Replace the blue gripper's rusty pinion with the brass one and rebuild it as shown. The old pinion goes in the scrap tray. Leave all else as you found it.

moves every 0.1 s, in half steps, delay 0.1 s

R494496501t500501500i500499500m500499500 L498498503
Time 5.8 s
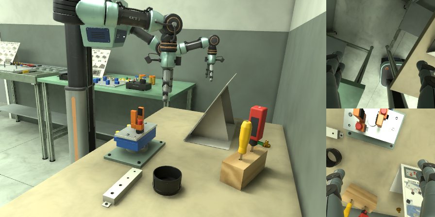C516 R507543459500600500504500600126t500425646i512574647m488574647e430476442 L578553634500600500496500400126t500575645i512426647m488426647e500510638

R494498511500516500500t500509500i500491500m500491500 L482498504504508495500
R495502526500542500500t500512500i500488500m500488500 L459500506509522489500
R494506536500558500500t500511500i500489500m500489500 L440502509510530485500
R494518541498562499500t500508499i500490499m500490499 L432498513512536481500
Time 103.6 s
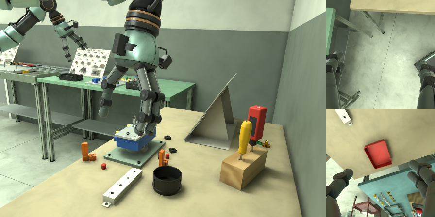C516 R488531349484596479574498433100t500441646i512558647m488558647e422479335 L397517540541588524482533407126t500575645i512426647m488426647e315514503

R488540623511486493500
R488540625509486492500
R488540625509484495500
R488536625509484495500
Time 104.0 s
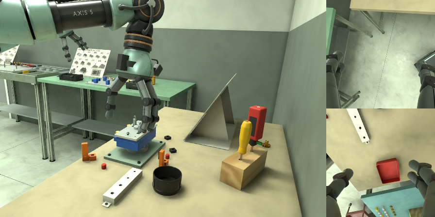C516 R486540374490598484581499441100t500441646i512558647m488558647e420493350 L397517540541588524482533407126t500575645i512426647m488426647e315514503

R486536624509484495500
R488532623511486493500
R489532624512486494500
R489532624511484496500
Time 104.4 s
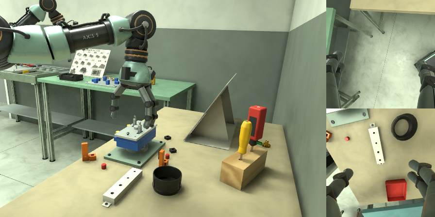C516 R484549401495599491587500451100t500441646i512558647m488558647e416503372 L397517540541588524482533407126t500575645i512426647m488426647e315514503

R489532621509484495500
R489532624509486495500
R491532622508490496500
R491534618
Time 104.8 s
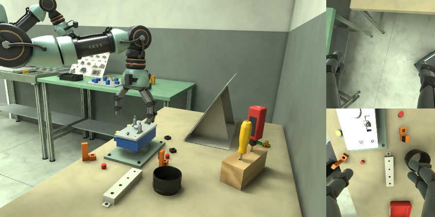C516 R482556428499600497592500461100t500441646i512558647m488558647e413505393 L397517541541588524482533407126t500575645i512426647m488426647e315514503

R491534605503498500500
R493532586
R496528558
R496526535
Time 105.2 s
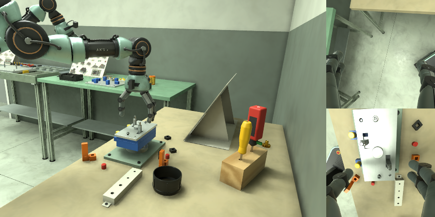C516 R481564451499600499593501463100t500441646i512558647m488558647e414500410 L397517541541588523482533407126t500575645i512426647m488426647e315514503

R496516512501500498500
hold
R497498498
hold
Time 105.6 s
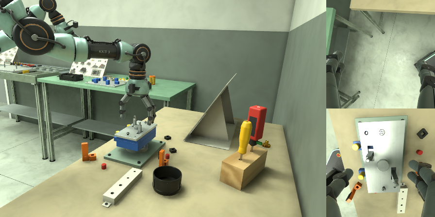C516 R481568456499600500593500463100t500441646i512558647m488558647e414498413 L397517541541588523482533407126t500575645i512426647m488426647e315514503

hold
hold
R500498497
R501498496
R501498496
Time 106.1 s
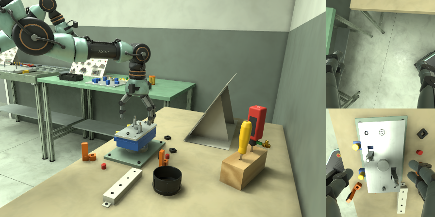C516 R481568456500600500593500463100t500441646i512558647m488558647e414498413 L397517541541588523482533407126t500575645i512426647m488426647e315514503

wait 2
R498498499
Rt500497500i500503500m500503500
Rt500492501i500508501m500508501
Rt500491501i500513500m500512500
Rt500487500i500512500m500511500
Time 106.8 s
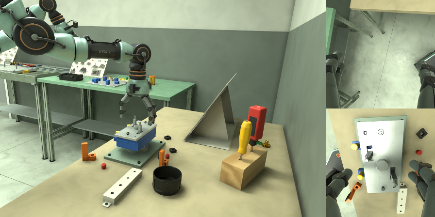C516 R481568456500600500593500463110t500436646i512563647m488563647e415498413 L397517541541588523482533407126t500575645i512426647m488426647e315514503

Rt500491499i500509499m500509499
Rm500505500
hold
hold
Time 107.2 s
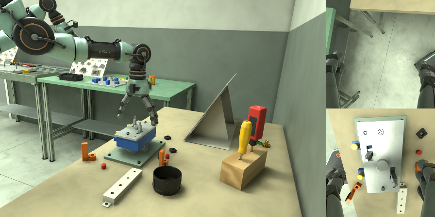C516 R481568456500600500593500463126t500426646i512574646m488574646e415498413 L397517541541588523482533407126t500575645i512426647m488426647e315514503

R500510497t500505500i500495500m500495500
R501522496t500513500i500488500m500488500
R501524496i500488500m500489500
R500520497t500510500i500489500m500489500
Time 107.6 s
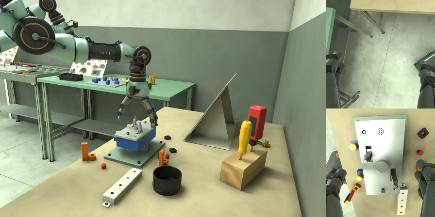C516 R481570456499600500593500463121t500430646i512569647m488569647e415498413 L397517541541588523482533407126t500575645i512426647m488426647e315514503

R500518497t500500501i500498501m500499501
R498516499t500511503i500491502m500491502
R498516499t500499500i500498500m500498500
R498518499t500500499i500498499m500499499
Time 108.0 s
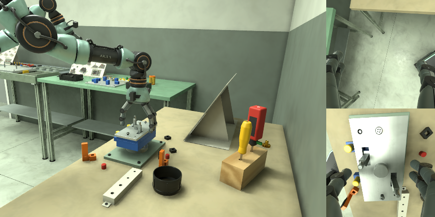C516 R482575455499600500593500463105t500439647i512560648m488561648e417497414 L397517541541588523482533407126t500575645i512426647m488426647e315514503

Rt500497498i500503499m500503499
R498502499t500512500i500492500m500492500
Rt500501499i500501499m500499499
Rt500507500i500495500m500495500
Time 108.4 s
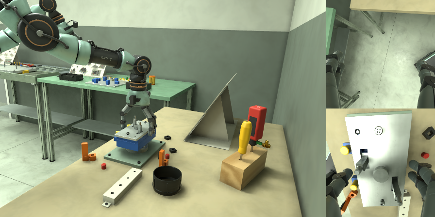C516 R482578455499600500593500463099t500442646i512557647m488558647e418496414 L397517541541588523482533407126t500575645i512426647m488426647e315514503

Rt500499499m500499499
Rt500509499i500489499m500490499
Rt500508500i500489498m500489499
Rt500509498i500501500m500493499
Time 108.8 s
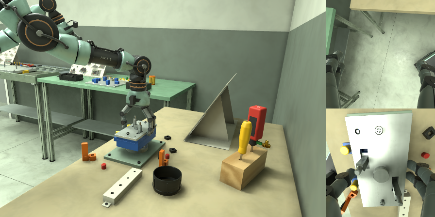C516 R482578455500600500593500463088t500447646i512552647m488552647e418496414 L397517541541588523482533407126t500575645i512426647m488426647e315514503

Rt500503501i500496501m500496501
Rt500517500i500486501m500487501
R497496498t500528497i500474498m500476499
Rt500532496i500473498m500473498
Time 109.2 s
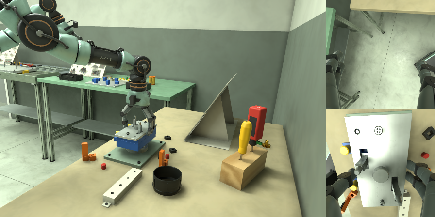C516 R482578455500600500593500463083t500450646i512550647m488550647e418496414 L397517541541588523482533407126t500575645i512426647m488426647e315514503

Rt500534494i500471497m500471497
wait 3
R498476499
R498456499
R498444499
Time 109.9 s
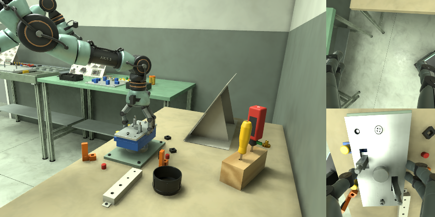C516 R482576455499600500593500463082t500451646i512549647m488549647e417497414 L397517541541588523482533407126t500575645i512426647m488426647e315514503

R496442499
R498442499
R499444492500498500500
R495454461500492500500
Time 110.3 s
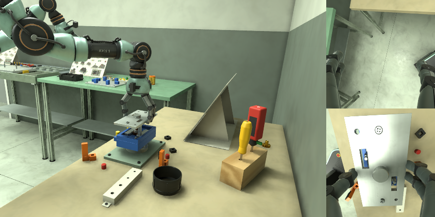C516 R481565455500600500593500463082t500451646i512549647m488549647e414499413 L397517541541588523482533407126t500575645i512426647m488426647e315514503

R492462425500484500500
R492484394500478500500
R492504377500474500500
R492524371500474500500
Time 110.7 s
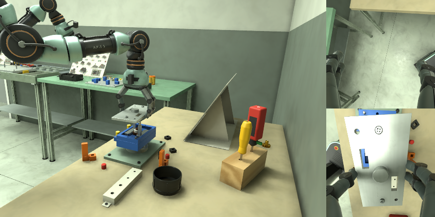C516 R481558442500600500596500473082t500451646i512549647m488549647e411504402 L397517541541588523482533407126t500575645i512426647m488426647e315514503

R492538377500474500500
R494554381499472502500
R496560392499474502500
R497572401500476500500
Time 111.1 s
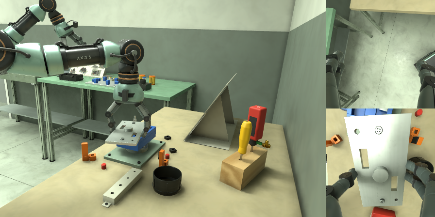C516 R479568412500600500600500496082t500451646i512549647m488549647e407508375 L397517540541588524482533407126t500575645i512426647m488426647e315514503

R497578416500480500500
R499574440
R498564463
R498548483
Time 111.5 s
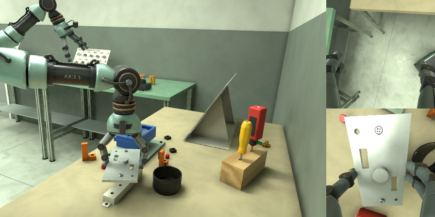C516 R479583397499600500600501507082t500451646i512549647m488549647e407507369 L397517540541588524482533407126t500575645i512426647m488426647e315514503

R498534496
R497524500
R497518500
R497510500
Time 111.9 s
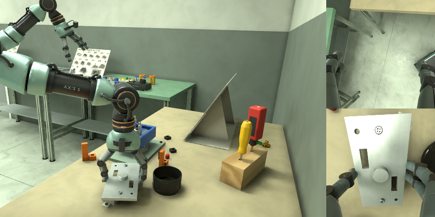C516 R479593395499600500600501507082t500451646i512549647m488549647e408507371 L397517540541588524482533407126t500575645i512426647m488426647e315514503

hold
hold
hold
R497500500500498500500t500517499i500485500m500485500
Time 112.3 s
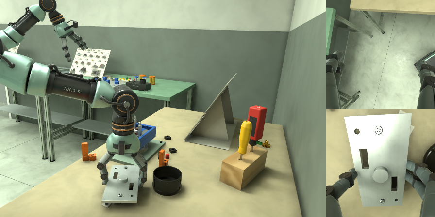C516 R479594395500600500600500507082t500451646i512549647m488549647e409507372 L397517540541588524482533407126t500575645i512426647m488426647e315514503

Rt500501500i500500501m500500501
Rt500499500i500502500m500502500
Rt500498500i500503500m500503500
Rt500497500i500503500m500503500
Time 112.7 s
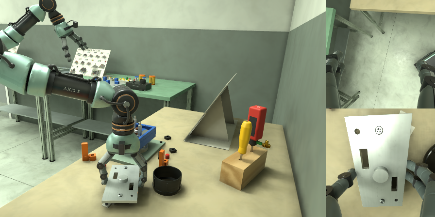C516 R479594395500600500600500508086t500449645i512552647m488551647e409507372 L397517540541588524482533407126t500575645i512426647m488426647e315514503

Rt500494500i500504500m500504500
Rt500495500i500504500m500504500
Rt500497500i500501500m500501500
R498486499
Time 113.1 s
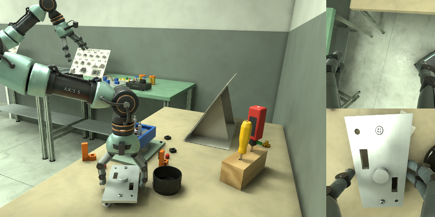C516 R479594395500600500600500508095t500444646i512556647m488555647e409507372 L397517540541588524482533407126t500575645i512426647m488426647e315514503

R498468499
R498466499
R498482499
hold
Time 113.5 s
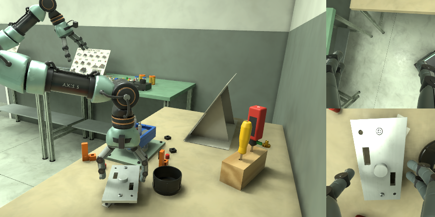C516 R479589395500600500600500508095t500443646i512555647m488555647e407507370 L397517540541588524482533407126t500575645i512426647m488426647e315514503

hold
R507474523t500510500i500493500m500493500
R515452552t500514497i500489500m500489500
R519450589500498500500t500512497i500489499m500489499
